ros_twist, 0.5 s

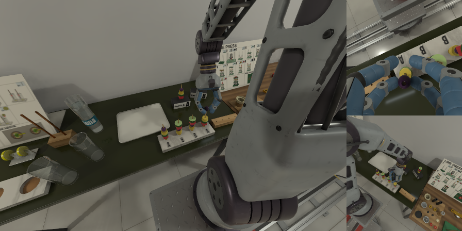R 584 -106 160, -42 5 -91, 38 92 -12, 14, tips 18 -15 146, 18 15 146, -18 16 147, -18 -16 147. Base. Head -21 48. Camera 305 162 519, 62 -24 -75, -36 -93 0

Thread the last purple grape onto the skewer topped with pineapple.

twist: {linear: {x: -0.002, y: -0.003, z: -0.074}, angular: {x: 0.00, y: 0.00, z: 0.00}}
gripper: {position: 0.014}
thumb: {thumb_x: 0.000, thumb_y: 0.000, thumb_z: 0.000}
index: {index_x: 0.000, index_y: 0.000, index_z: 0.000}
middle: {middle_x: 0.000, middle_y: -0.002, middle_z: -0.001}
ring: {ring_x: 0.000, ring_y: 0.000, ring_z: 0.000}
cmd_vel: {linear: {x: 0.000, y: 0.000}, angular: {z: 0.000}}
head: {pan: 0.00, tilt: 0.00}
